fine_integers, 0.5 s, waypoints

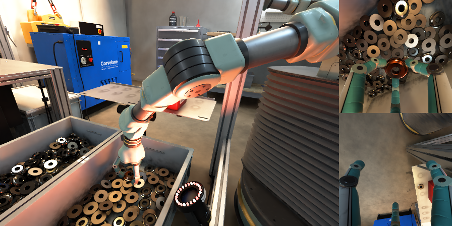R 545 -29 751, 0 0 -100, 0 100 0, 142, tips 0 -82 147, 71 41 147, -71 41 147. L 313 663 306, 5 9 -99, 63 -77 -3, 48, tips 0 33 146, 27 -16 146, -28 -16 146. Camera -166 730 784, 83 -38 -41, -39 -92 5
54476,-2873,75093,7,-31389,37,14210,0,-8181,14669,7068,4080,14675,-7069,4079,14675,31304,66334,30605,-28971,-10320,-1192,4793,0,3303,14603,2689,-1566,14597,-2758,-1571,14631

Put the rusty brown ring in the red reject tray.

54473,-2870,75091,10,-31402,19,14210,0,-8180,14669,7067,4079,14675,-7068,4078,14675,35172,62904,51533,-29109,-10935,-718,3295,0,2057,14180,1154,-709,13973,-1106,-638,13977
